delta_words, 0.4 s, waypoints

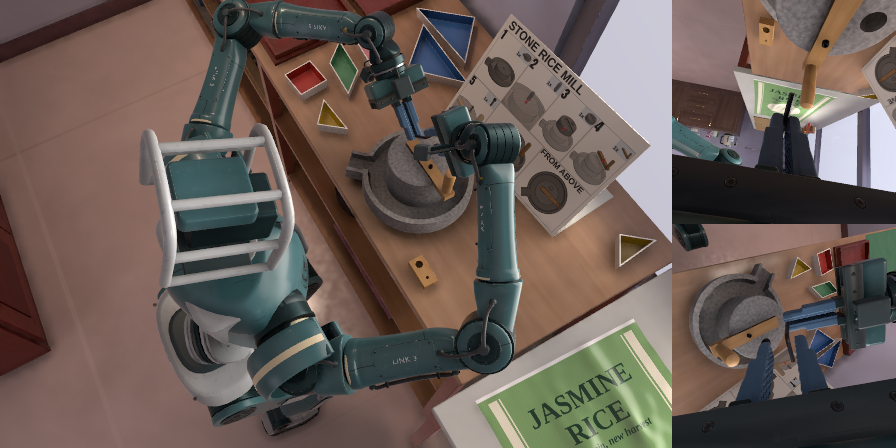R 142 897 581, -30 78 55, -36 -63 69, 23. L 112 961 641, 36 66 -66, 89 -2 46, 5. Base. Camera 2027, -4 91 42, 100 4 0

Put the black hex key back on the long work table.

R right 24 up 17 near 45 tipnear 16 tipright 9 L left 2 down 53 away 75 tipaway 21 cw 20 tipright 8 close 5 B500500500
